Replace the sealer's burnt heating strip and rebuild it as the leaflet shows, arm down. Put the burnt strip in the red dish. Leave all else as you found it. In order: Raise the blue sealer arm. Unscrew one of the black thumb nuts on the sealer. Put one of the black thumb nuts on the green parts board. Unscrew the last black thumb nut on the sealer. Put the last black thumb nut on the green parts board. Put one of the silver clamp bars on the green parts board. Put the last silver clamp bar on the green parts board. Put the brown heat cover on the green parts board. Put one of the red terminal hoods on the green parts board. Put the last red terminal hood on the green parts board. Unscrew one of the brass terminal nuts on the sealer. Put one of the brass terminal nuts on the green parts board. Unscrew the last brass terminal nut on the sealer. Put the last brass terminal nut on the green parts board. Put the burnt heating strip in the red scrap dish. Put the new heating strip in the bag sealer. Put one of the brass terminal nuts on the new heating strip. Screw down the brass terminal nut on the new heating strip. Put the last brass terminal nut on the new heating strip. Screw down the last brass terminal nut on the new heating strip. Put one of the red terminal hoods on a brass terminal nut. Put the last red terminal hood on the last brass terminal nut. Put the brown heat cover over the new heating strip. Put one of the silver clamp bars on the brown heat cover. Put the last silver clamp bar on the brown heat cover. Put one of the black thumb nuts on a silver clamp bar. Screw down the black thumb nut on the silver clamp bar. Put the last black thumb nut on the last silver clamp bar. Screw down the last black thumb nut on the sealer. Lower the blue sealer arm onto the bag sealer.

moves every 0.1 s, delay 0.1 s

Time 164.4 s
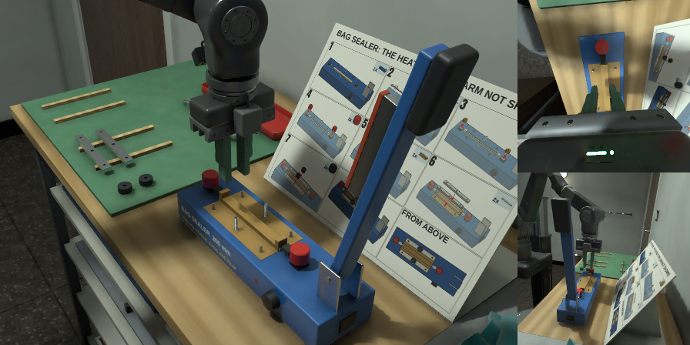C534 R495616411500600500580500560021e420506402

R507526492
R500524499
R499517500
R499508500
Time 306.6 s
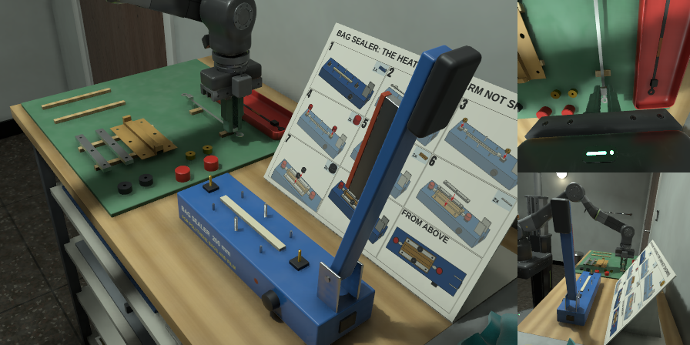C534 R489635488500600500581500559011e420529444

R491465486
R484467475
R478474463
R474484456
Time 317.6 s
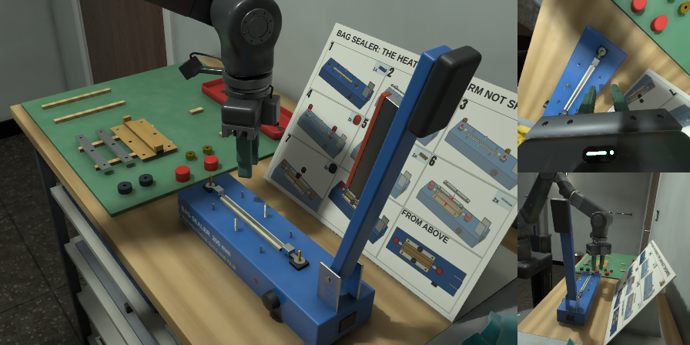C534 R496619429501600499518500598028e420509412

R482500541500481501500
R483500541500482501500
R483499540500482500500
R482499540501481500500
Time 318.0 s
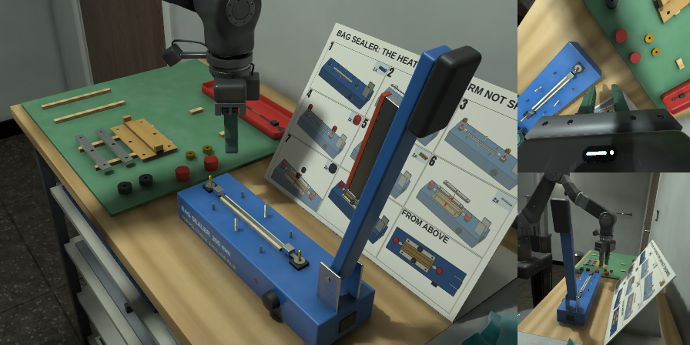C534 R488620448500600499490501599028e416510420

R482499541501481500500
R482500541500482500500
R482500541500482500500
R483501538500482500500
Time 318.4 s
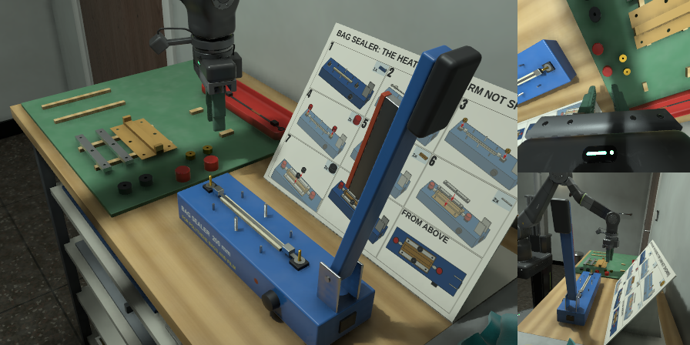C534 R481620466501600499463501593028e412511428

R487509531501484500500
R491520522501487501500
R495528510500491501500
R498531502500494500500
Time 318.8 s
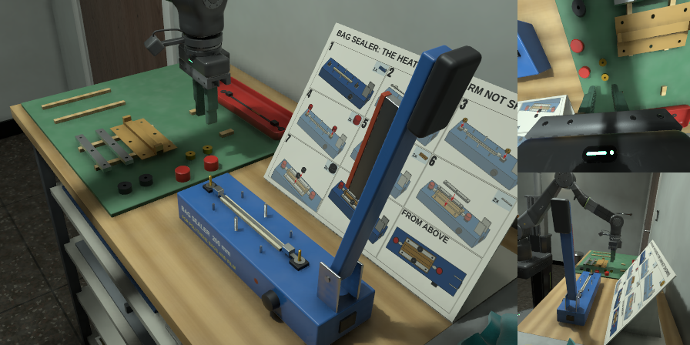C534 R477627476500600499445501584028e412516436

R499530498501496500500
R499526498
R499521498500499500500
R499516499
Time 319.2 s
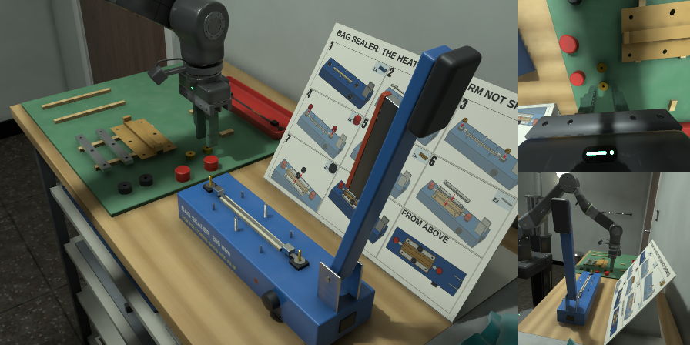C534 R477639476500600499442501582028e415521439

R500509499
hold
hold
hold
hold
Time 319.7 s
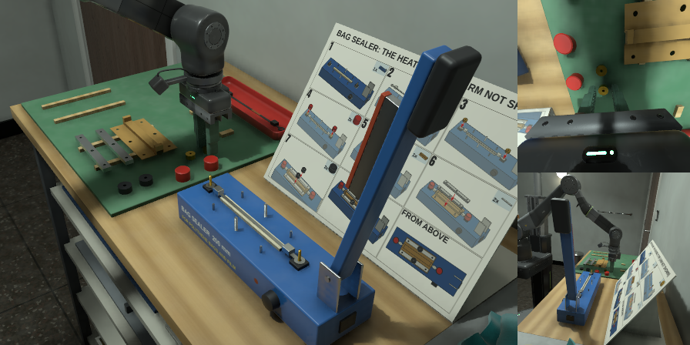C534 R477641476500600499442501581028e416522440

hold
R500500498
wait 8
R500499499501500500500
R500499499501500499471
hold
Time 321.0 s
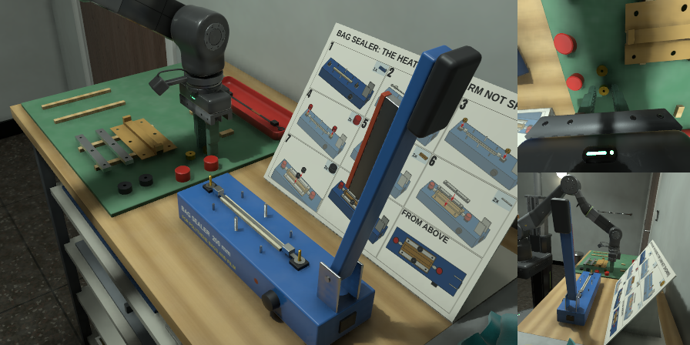C534 R477641476500600500442500581028e416522439

R499499499501500500500
R500499499
hold
hold
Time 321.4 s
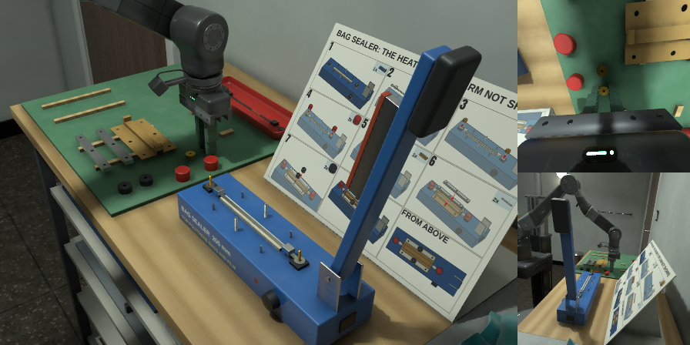C534 R477641476500600500442500581017e416522439

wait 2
R499495499
R499489499
R500483499500499500500
R500477499500498500500
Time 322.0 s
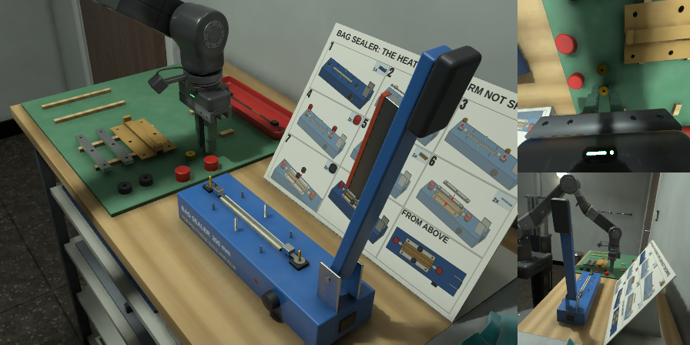C534 R477638476500600500442500581017e415520438

R499469498500497500500
R500462496500496500500
R504459488500493500500
R509462477500491500500
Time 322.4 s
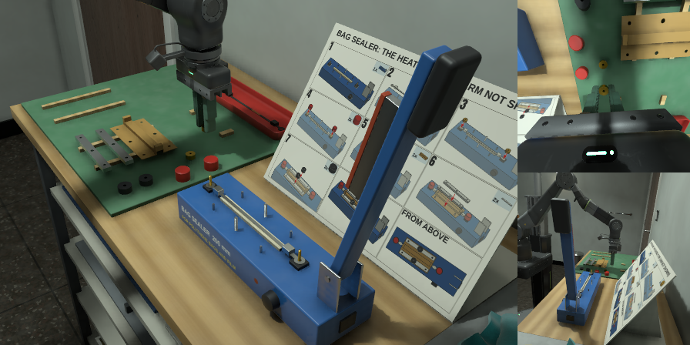C534 R477625475501600500438500578017e411513433

R515475464500490500500
R519490455499490500500
R521499450499490500500
R521500450500489500500
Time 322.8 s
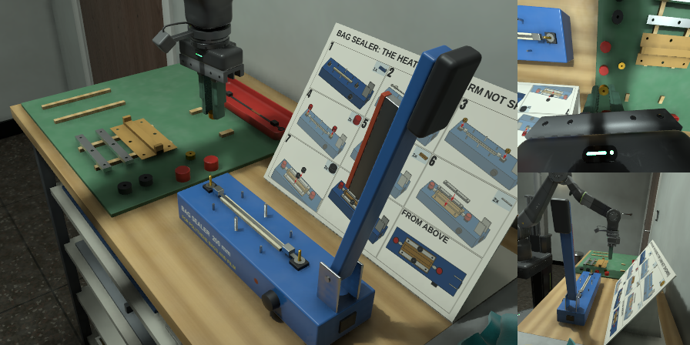C534 R484616459500600500427500568017e413509423

R521499449500489500500
R520500449500489500500
R520500449500490500500
R520499449499490500500
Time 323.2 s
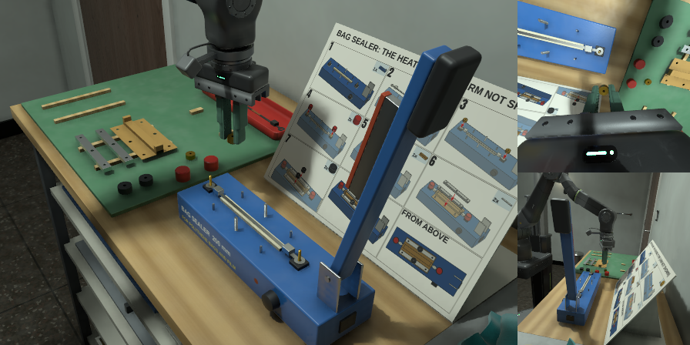C534 R493616438500600501416500555017e418508413

R521499450499489499500
R521500450500489499500
R521500450500490500500
R521500451500490500500
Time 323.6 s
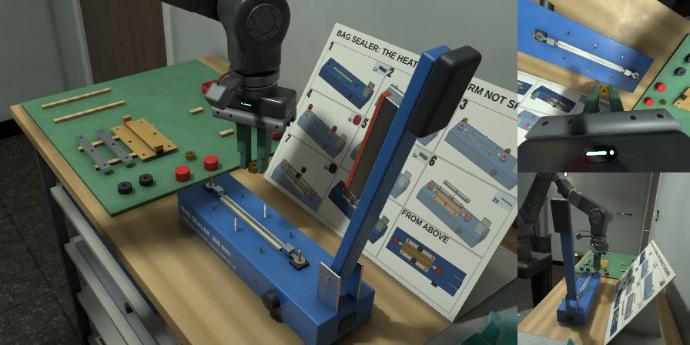C534 R502616416500600501409500541017e424510404

R520500451499489500500
R520500452499489499500
R518500456500491499500
R515500462500492500500
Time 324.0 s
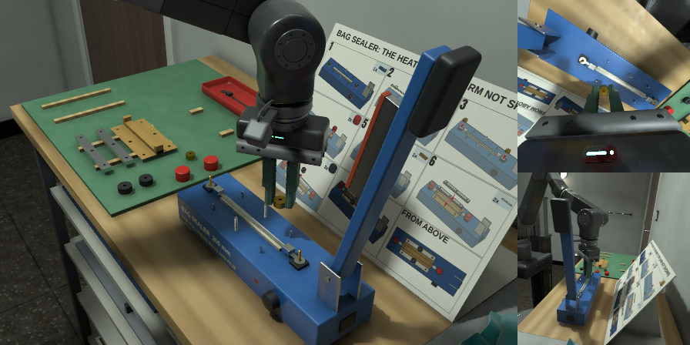C534 R511617395500600500403500526017e430513395

R510503473499492500500
R506506484499493499500
R501507494500496499500
R499508498
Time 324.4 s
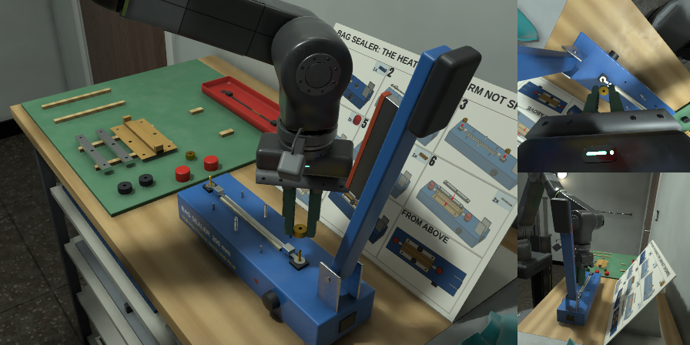C534 R515619385501600500401501516017e433516391

R499508500
R499508500
hold
hold
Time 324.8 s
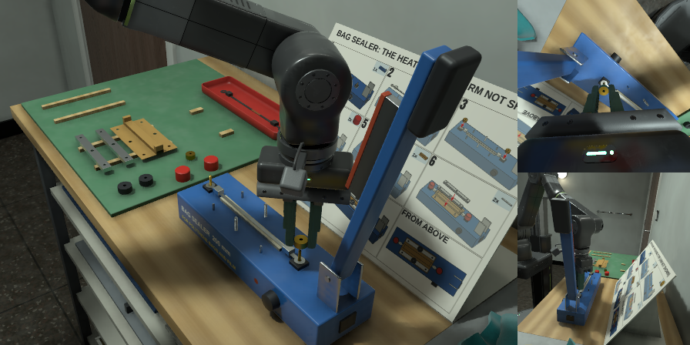C534 R515623385500600500401500515017e434517391

hold
R499499500
hold
R499499501
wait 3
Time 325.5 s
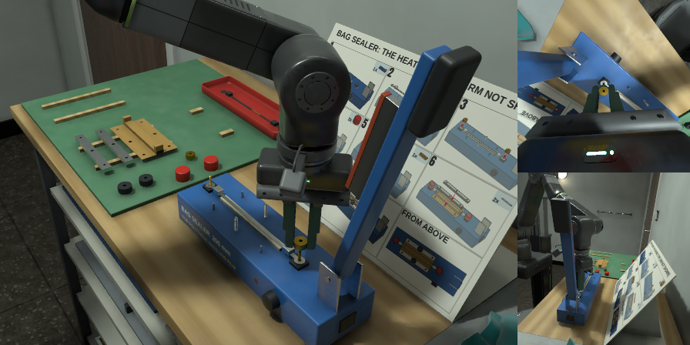C534 R515622385501600500401501515017e434517391

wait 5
R499501500
R499502500
R498502500
R498502500
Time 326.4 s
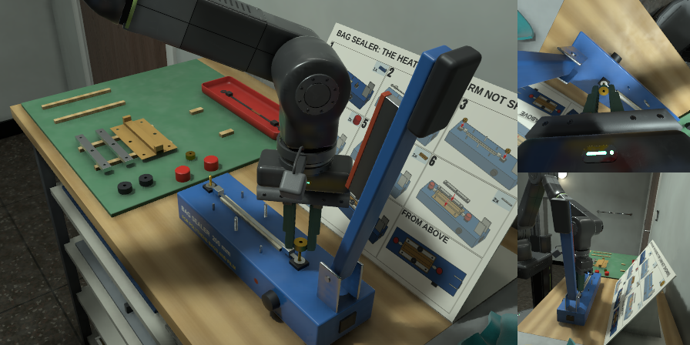C534 R515623385501600500401501515017e435517391

R499502499
R499502499
R499502500
R499503500
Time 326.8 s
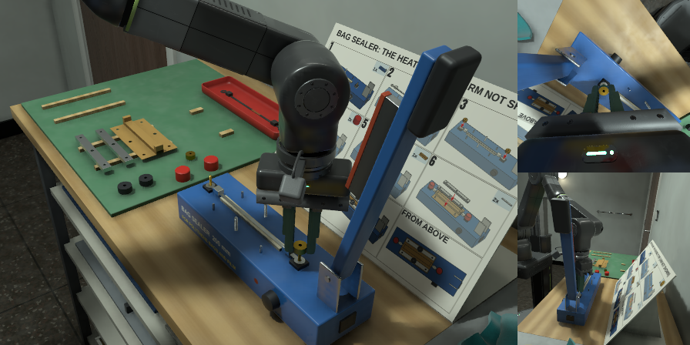C534 R514624385501600500401501515017e435517391

R499503500
R499503500
R499503500
R499503500
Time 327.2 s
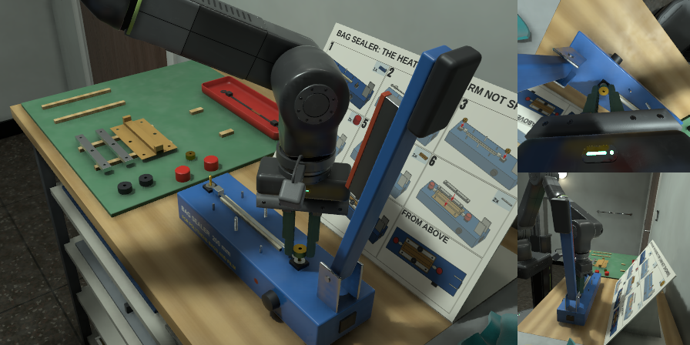C534 R515626385501600500401501515017e436518391

hold
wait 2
R499500500
R499501500
R499501500
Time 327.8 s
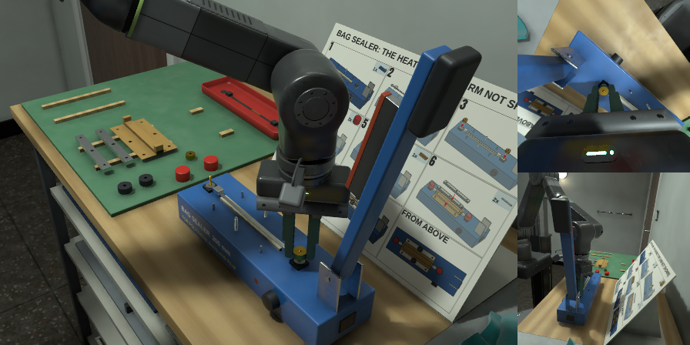C534 R515627385501600500401501515017e436519392

R498501499
hold
R499501499
hold
hold
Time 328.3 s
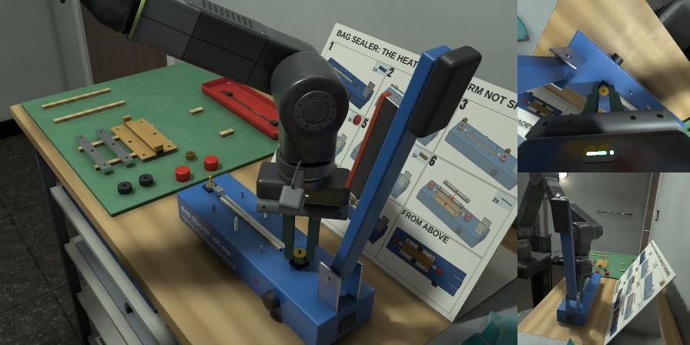C534 R515628385501600501401501515017e436519391

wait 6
R498501500500501500500
R498501500500509500500
R498501500500520500500
R499501500500535500500
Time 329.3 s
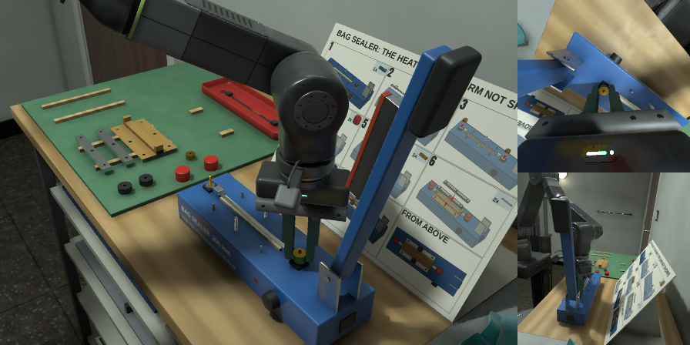C534 R515628385501600500404501529017e436519392

R499501500500546500500
R499501500500551501500
R499501500500552501500
R499500500501552500500
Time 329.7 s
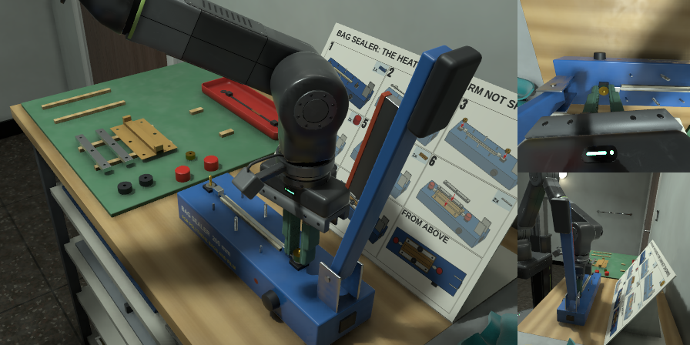C534 R515628385500600500447500585017e436519392

R499500500501552500500
R499500500501553500500
R499500499500552500500
R499500499500552500500
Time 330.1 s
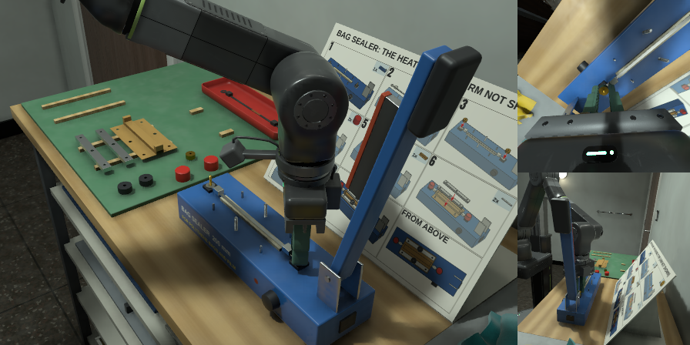C534 R515628385500600500521500598017e436519392

R499500499501552500500
R499500499501552500500
R499500499500552500500
R499500499500551500500
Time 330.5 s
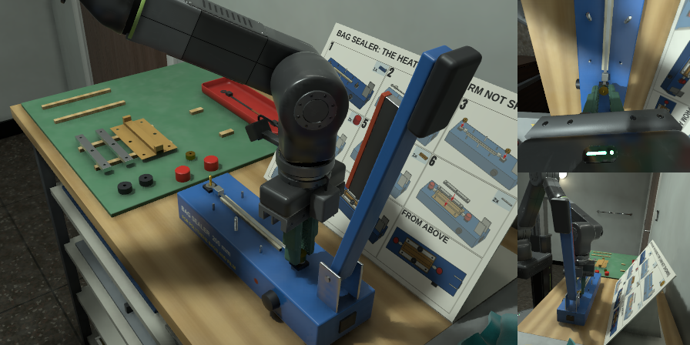C534 R515628385500600500583500556017e436519392

R498500499500551500500
R498500499500552500500
R498500499500552500500
R499500499501552500500
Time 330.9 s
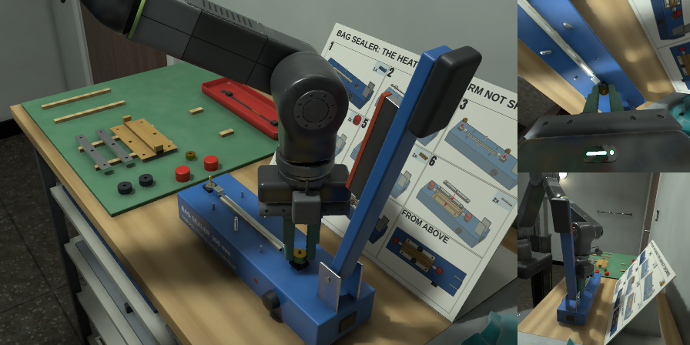C534 R515628385501600500598499483017e436519392

R499500499501552500500
R498500499500552501500
R498500499500549501500
R498500499500538501500
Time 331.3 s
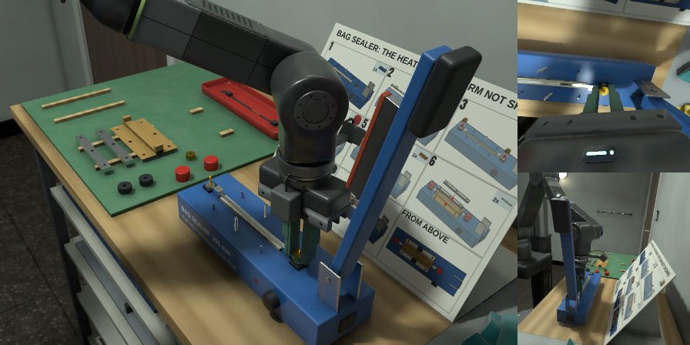C534 R515628385501600500560500420017e436519392

R498500499500525500500
R498500499500514500500
R498500499500507500500
R498500499500503500500
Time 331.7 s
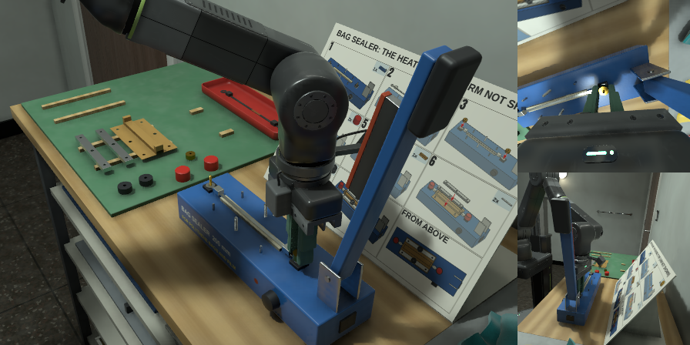C534 R515628385501600500537500407017e436519392

hold
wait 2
R498499500500499501514
R498499500500499501512
hold
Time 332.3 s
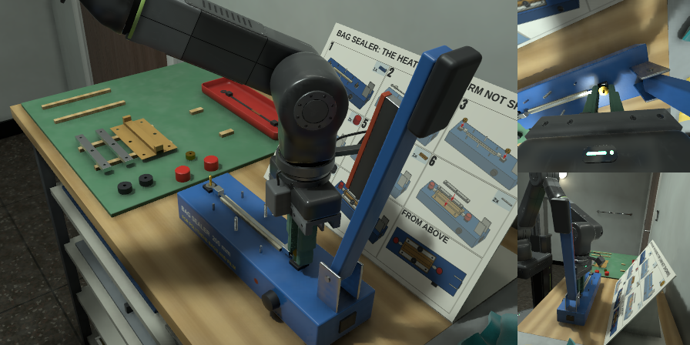C534 R515628385500600500536500407017e436519392

R498499500500500500500
hold
R499499500
R499499500500498500500
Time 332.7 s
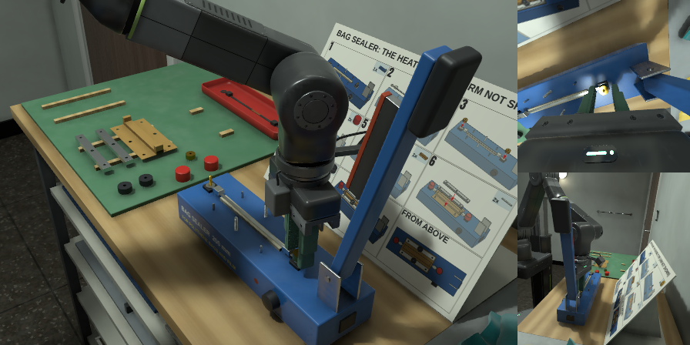C534 R514628385500600500536500407029e436519392

R499499500500490500500
R499499500500479500500
R499499500500465500500
R499499499500454499500
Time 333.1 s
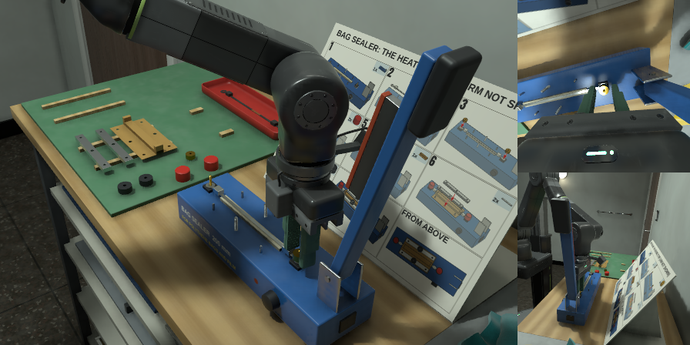C534 R514628385500600500556500417029e436519392

R499499499500449499500
R499499500500448500500
R499500500500448500500
R499500500500448500500
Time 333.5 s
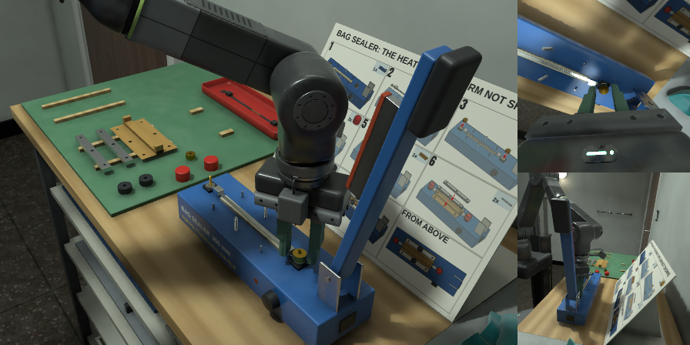C534 R515628385500600501597500477029e436519392

R499499500500448500500
R499499500500448499500
R499499500500448499500
R499499500499448500500
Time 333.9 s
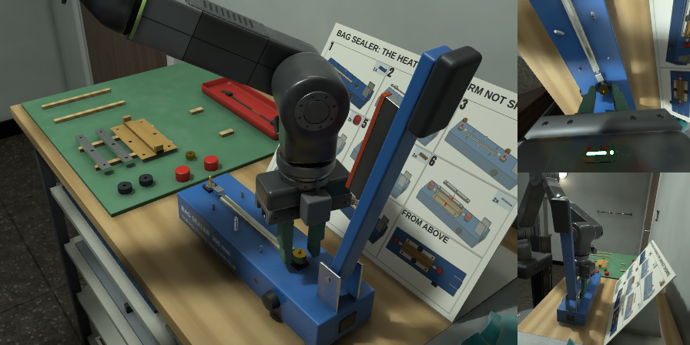C534 R515628385500600501586499552029e436519391

R499499500499448500500
R498499500500448500500
R498499500500448500500
R499499500500448500500
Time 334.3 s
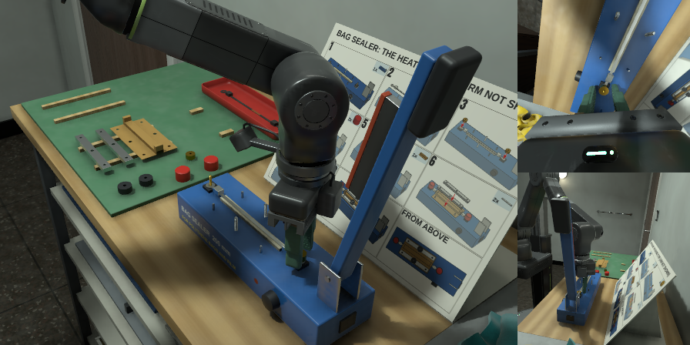C534 R514628385500600500525500597029e436519392

R499499500500447499500
R499499499500447499500
R499499500500448500500
R499499500499448500500
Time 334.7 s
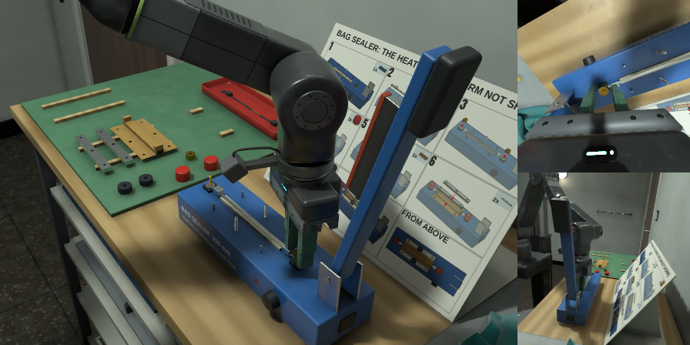C534 R514628385501600501450500587029e436519391

R499500500499448500500
R499499500500450500500
R499499500500462500500
R499499499500475499500
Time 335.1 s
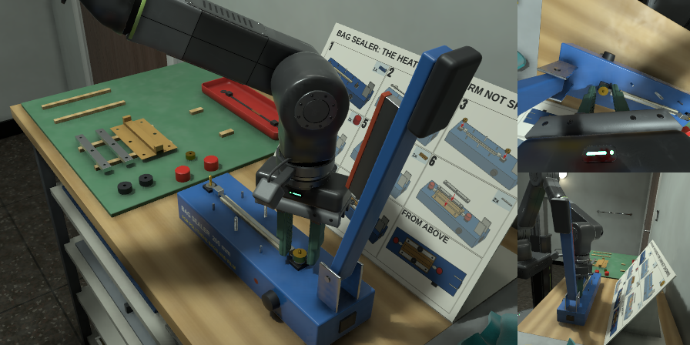C534 R514628385500600500405500530029e436519392

R499499500500488499500
hold
R499500500500500500500
R499500500500500500471
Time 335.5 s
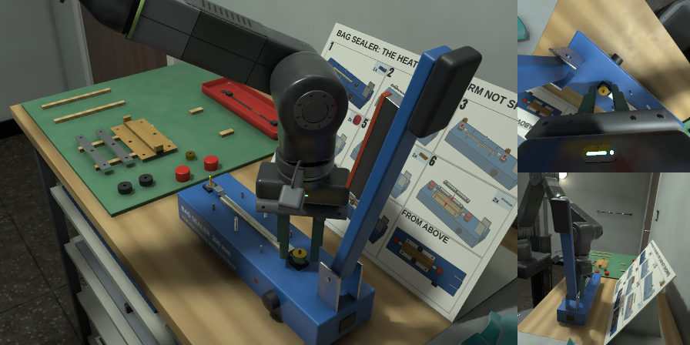C534 R514628385501600500401501515029e436519392

hold
hold
hold
hold
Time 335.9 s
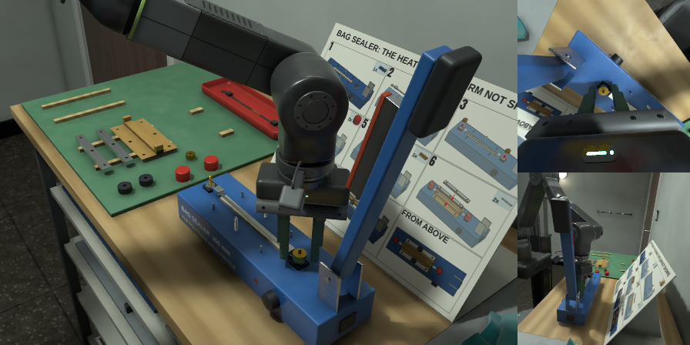C534 R515628385501600500401501515018e436519392

hold
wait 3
R499499500500502500500
R498499500500510500500
R498499500500520500500
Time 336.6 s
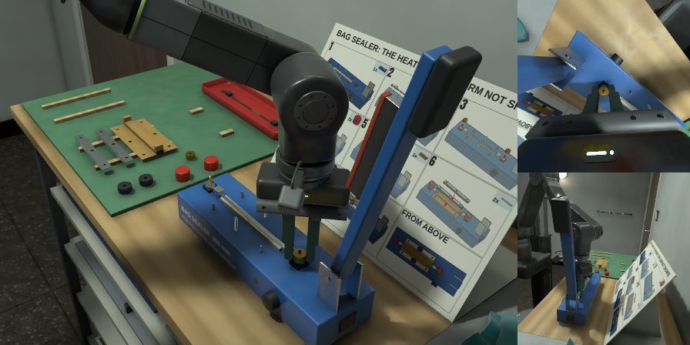C534 R515628385501600500402501521017e436519392

R498499500500534500500
R499499500501546500500
R499499500501551500500
R499499500501552500500
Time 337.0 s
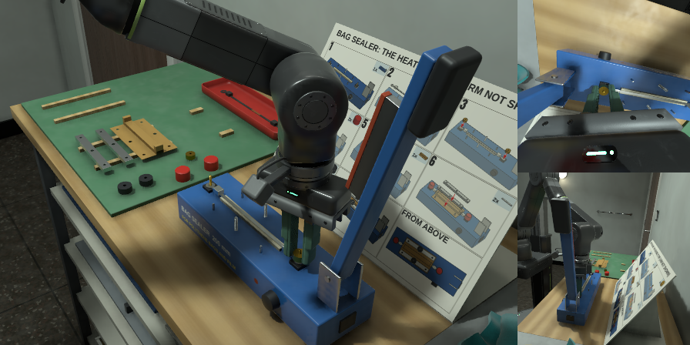C534 R515628385501600500432500573017e436519392

R499499500500552501500
R499499500501551501500
R499499500501551500500
R499499500500552500500
